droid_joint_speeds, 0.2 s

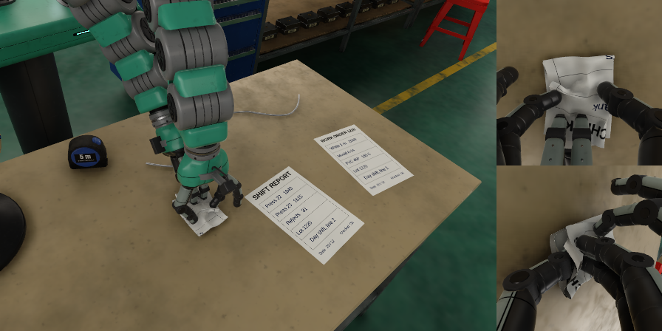R joints -42 15 22 25 53 -13 -55, 754 -16 18, 69 -11 -72, 70 -15 69, 0, tips 0 -6 146, 12 6 147, -12 5 148. L joints -4 24 -11 7 3 24 101, 799 -33 21, 13 1 -99, -22 -97 -4, 54, tips 0 26 145, 12 -66 147, -12 -25 146. Camera 1099 -372 602, -39 60 -70, 74 66 14

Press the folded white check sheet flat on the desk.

[0.00, 0.00, 0.00, 0.00, 0.00, 0.00, 0.00, 1.00, 0.000, 0.000, 0.000, 0.000, 0.000, 0.000, 0.000, 0.000, 0.000, 0.01, 0.00, -0.01, -0.01, -0.01, 0.00, -0.06, 0.57, 0.000, 0.000, 0.000, 0.000, 0.000, 0.000, 0.000, 0.000, 0.000]
